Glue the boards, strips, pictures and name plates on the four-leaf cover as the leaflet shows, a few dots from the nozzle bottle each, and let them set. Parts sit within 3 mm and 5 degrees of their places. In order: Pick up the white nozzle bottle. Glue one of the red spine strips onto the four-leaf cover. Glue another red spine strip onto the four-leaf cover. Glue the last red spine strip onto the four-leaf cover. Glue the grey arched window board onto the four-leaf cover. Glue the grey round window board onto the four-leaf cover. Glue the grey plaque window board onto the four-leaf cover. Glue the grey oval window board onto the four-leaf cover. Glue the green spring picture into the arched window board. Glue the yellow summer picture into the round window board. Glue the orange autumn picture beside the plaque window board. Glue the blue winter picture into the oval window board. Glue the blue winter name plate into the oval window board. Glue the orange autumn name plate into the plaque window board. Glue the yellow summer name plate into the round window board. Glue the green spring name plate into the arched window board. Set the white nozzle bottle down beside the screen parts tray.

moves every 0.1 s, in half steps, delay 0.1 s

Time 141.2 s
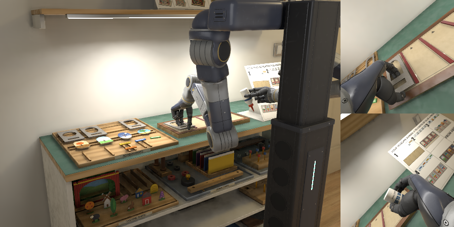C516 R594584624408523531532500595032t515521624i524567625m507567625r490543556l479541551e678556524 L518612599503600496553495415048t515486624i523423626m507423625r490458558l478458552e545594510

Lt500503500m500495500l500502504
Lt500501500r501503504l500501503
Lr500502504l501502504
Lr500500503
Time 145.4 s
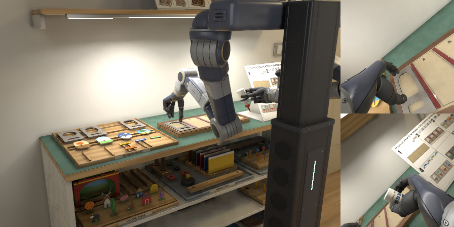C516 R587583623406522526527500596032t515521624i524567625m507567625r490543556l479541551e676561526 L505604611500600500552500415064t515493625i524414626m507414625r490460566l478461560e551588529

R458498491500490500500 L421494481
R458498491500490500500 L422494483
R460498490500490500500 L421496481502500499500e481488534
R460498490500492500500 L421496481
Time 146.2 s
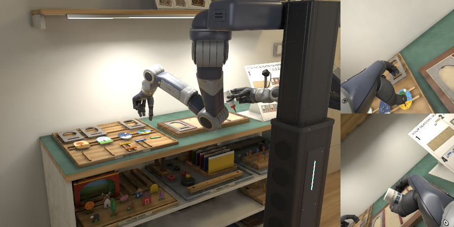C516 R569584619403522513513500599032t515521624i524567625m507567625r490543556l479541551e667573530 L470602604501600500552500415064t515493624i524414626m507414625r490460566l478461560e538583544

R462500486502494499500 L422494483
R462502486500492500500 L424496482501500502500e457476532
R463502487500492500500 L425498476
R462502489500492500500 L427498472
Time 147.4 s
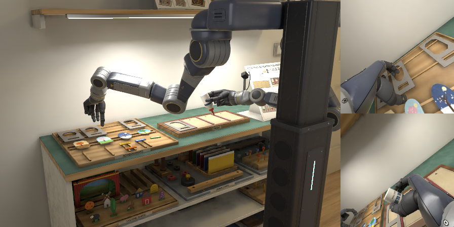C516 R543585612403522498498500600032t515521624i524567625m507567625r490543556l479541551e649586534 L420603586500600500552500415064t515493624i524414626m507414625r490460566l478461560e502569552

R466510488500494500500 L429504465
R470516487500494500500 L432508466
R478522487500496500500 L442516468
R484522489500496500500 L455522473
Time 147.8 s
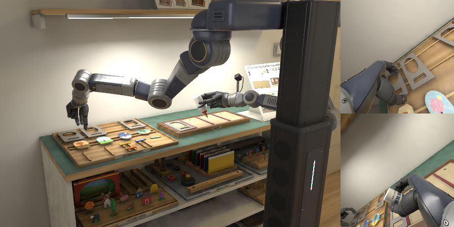C516 R535588609403523493493500600032t515521624i524567625m507567625r490543556l479541551e646588536 L404605578501600500552500415064t515493624i524414626m507414625r490460566l478461560e489563547

R492518493 L471524481
R496514495 L482520489
R499508496 L494510495
hold
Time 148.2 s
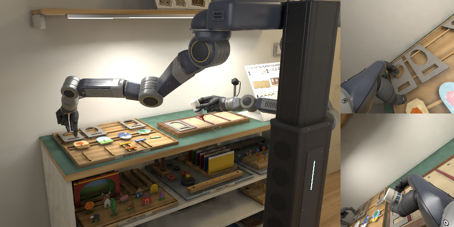C516 R533592608403523492492500600032t515521624i524567625m507567625r490543556l479541551e646588537 L398610575501600500552500415064t515493624i524414626m507414625r490460566l478461560e484561544

hold
hold
L502498499
hold
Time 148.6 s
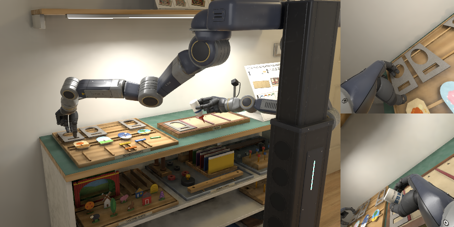C516 R533593608403523492492500600032t515521624i524567625m507567625r490543556l479541551e646588537 L398610575500600500552500415064t515493624i524414626m507414625r490460566l478461560e485561544

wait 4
R504498499 L504496499
R506498501t502510499i499495499m499495499 L506496501
hold
hold
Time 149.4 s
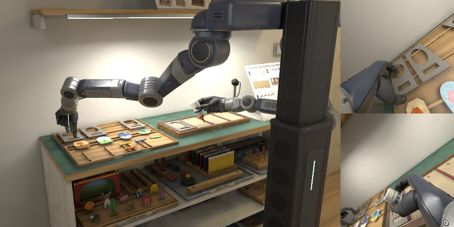C516 R533592608403523492492500600032t516520624i524567625m506567625r490543556l479541551e646588537 L398610575500600500552500415064t515493624i524414626m507414625r490460566l478461560e485562544

hold
L503502498
L503506498
L504512499
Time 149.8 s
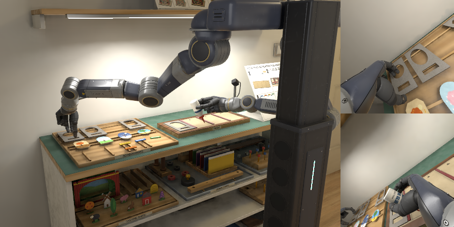C516 R533592608403523492492500600032t516520625i524567626m506567626r490543556l479541551e646588537 L398611575500600500552500415064t515493624i524414626m507414625r490460566l478461560e485562544

L504516499
L503518498
L502516499
Rt500510498 L502512499
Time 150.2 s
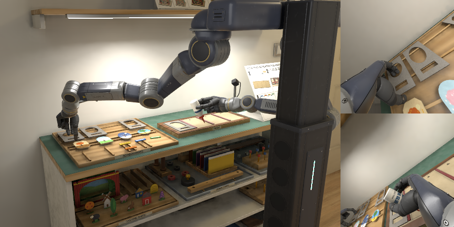C516 R533592608403523492492500600032t516520625i524567626m506567626r490543556l479541551e646588537 L398615575500600500552500415064t515493624i524414626m507414625r490460566l478461560e485563543

L502506499
L503502500
hold
hold
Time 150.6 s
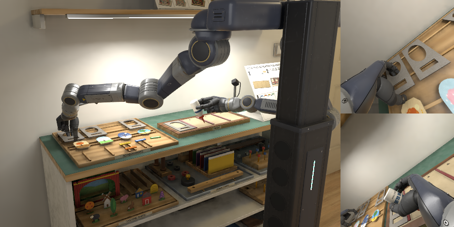C516 R533592608403523492492500600031t516520625i524567626m506567626r490543556l479541551e646588537 L398616575500600500552500415064t515493624i524414626m507414625r490460566l478461560e485563543

hold
R501502502
R498508504t500509499i500496499m500496498
R496512505t500508499l500500501
R498514507r500500501
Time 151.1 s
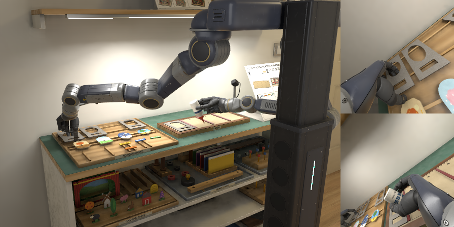C516 R533594609403523492492500600032t515520625i524567625m506567625r490543556l479541551e646589539 L398616575500600500552500415064t515493624i524414626m507414625r490460566l478461560e485563543

R500514503
R502510499i500497499
hold
R503500500
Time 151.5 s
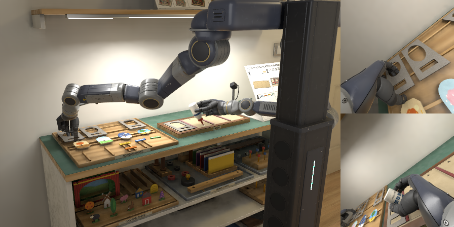C516 R532597609403523492492500600032t515520625i524567625m506567625r490543557l478541552e646589540 L398616575500600500552500415064t515493624i524414626m507414625r490460566l478461560e485563543

hold
hold
hold
R502496499
R500488500
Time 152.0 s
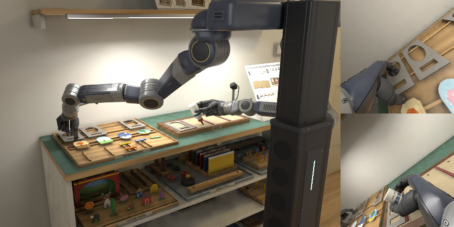C516 R532597609403523492492500600032t515520625i524567625m506567625r490543557l478541552e646589540 L398616575500600500552500415064t515493624i524414626m507414625r490460566l478461560e485563543

R496482505
R483486518
R470492530
R463498537 L502498499
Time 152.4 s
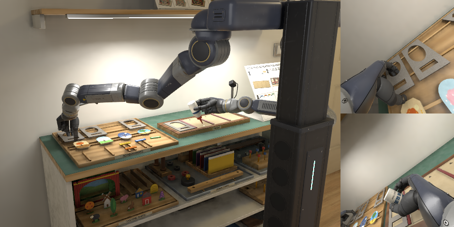C516 R530594611403523492492500600032t515520625i524567625m506567625r490543557l478541552e643590540 L398616575500600500552500415064t515493624i524414626m507414625r490460566l478461560e485563543

R461498539
R461498539
R463498537
R463500537
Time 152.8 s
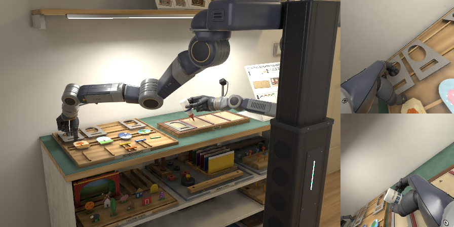C516 R520594621403523492492500600032t515520625i524567625m506567625r490543557l478541552e630594551 L398616575500600500552500415064t515493624i524414626m507414625r490460566l478461560e485563543

R464500539
R467500537
R471502531
R483510518
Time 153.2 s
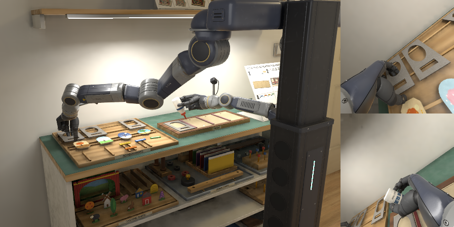C516 R511594629403523492492500600032t515520625i524567625m506567625r490543557l478541552e622595559 L398616575500600500552500415064t515493624i524414626m507414625r490460566l478461560e485563543

R498514507
R504510502
hold
hold
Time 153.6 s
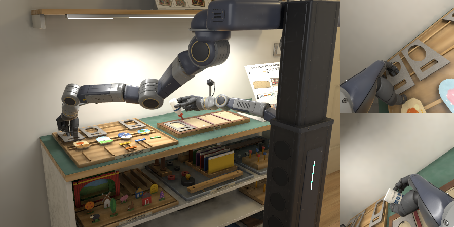C516 R510597631403523492492500600032t515520625i524567625m506567625r490543557l478541552e622595559 L398616575500600500552500415064t515493624i524414626m507414625r490460566l478461560e485563543

Rm500497500r500499501l501500501
hold
R503496498
R504488499
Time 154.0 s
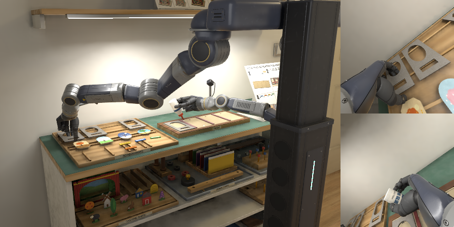C516 R510597631403523492492500600032t515520625i524567625m506568626r490542558l479541552e621595559 L398616575500600500552500415064t515493624i524414626m507414625r490460566l478461560e485563542

R507482502
R521484512
R537492520
R544498522
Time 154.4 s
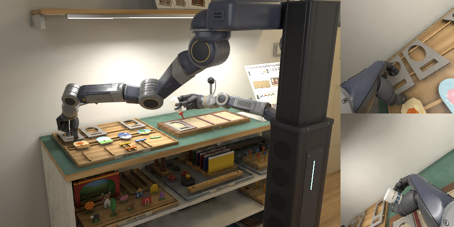C516 R513594633403523492492500600032t515520625i524567625m506568626r490542558l479541553e622595558 L398616575500600500552500415064t515493624i524414626m507414625r490460566l478461560e485563543

R545500524
R541500525501500502500
R534502519
R521510512
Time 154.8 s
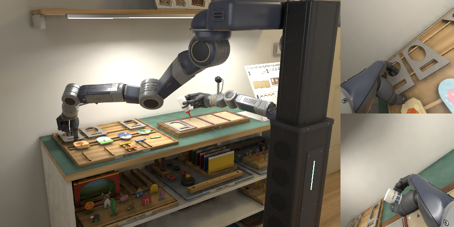C516 R521594638403522492492499600032t515520625i524567625m506568626r490542558l479541553e623595556 L398616575500600500552500415064t515493624i524414626m507414625r490460566l478461560e485563542

R510514503
R503510500
hold
hold
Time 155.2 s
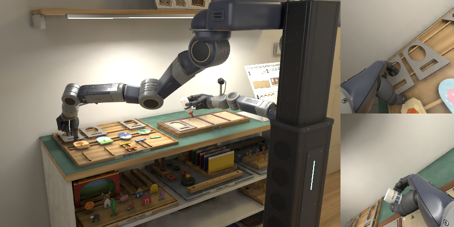C516 R523597639403522492492499600032t515520625i524567625m506568626r490542558l479541553e624595556 L398616575500600500552500415064t515493624i524414626m507414625r490460566l478461560e485563542

R503500498t502508499i499497500m500496498
hold
R502498499
R502492499
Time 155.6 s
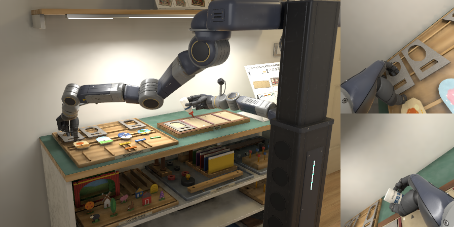C516 R523597639403522492492499600032t516520625i524568626m506568625r490542558l479541553e624595556 L398616575500600500552500415064t515493624i524414626m507414625r490460566l478461560e485563542

R502484499
R503482498
R503484498
R502492499
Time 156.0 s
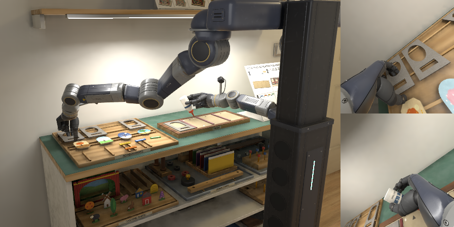C516 R523594639403522492492499600032t516520625i524568626m506568625r490542558l479541553e624595556 L398616575500600500552500415064t515493624i524414626m507414625r490460566l478461560e485563543

R503496500
hold
hold
Rt500508499i499496499 Lt500495500i500504500m500504500
Lm500505500
